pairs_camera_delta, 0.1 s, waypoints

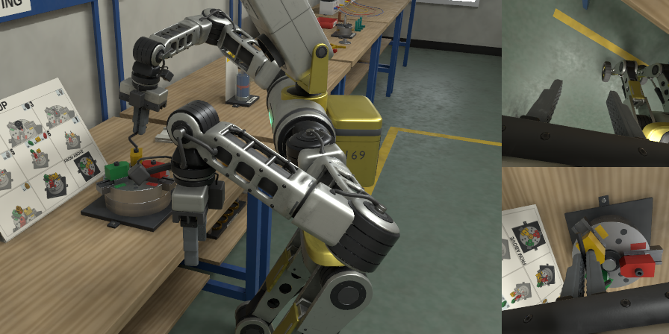R -288 -99 1453, -20 86 47, 92 33 -20, 5. L -89 127 908, -2 90 43, 10 -42 90, 62. Base. Camera 725, 2 -90 -43

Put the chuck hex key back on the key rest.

R: position x=+0 y=-16 z=+51 rotation rx=-0.6 ry=+0.6 rz=-3.6 grip=-5 | L: position x=+0 y=+0 z=+1 rotation rx=+0.2 ry=+0.2 rz=-0.4 | base forward=+0 left=+0 turn_left=+0.0
